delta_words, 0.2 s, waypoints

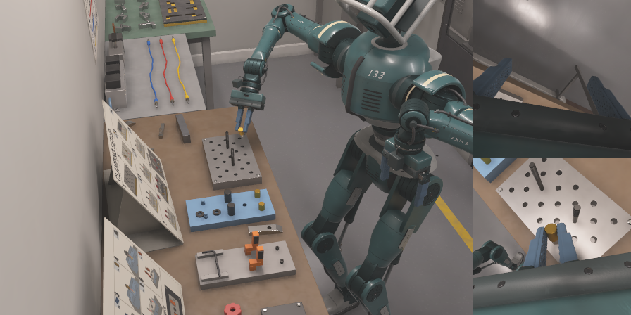R -17 1011 1584, -23 75 -61, -93 1 36, 17. L 378 882 1089, 0 100 0, 48 0 -87, 110. Base. Camera 1108, -2 58 81, 100 3 0

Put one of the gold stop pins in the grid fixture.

R right 1 down 4 tipnear 10 ccw 5 tipleft 3 close 9 L right 0 B500500500
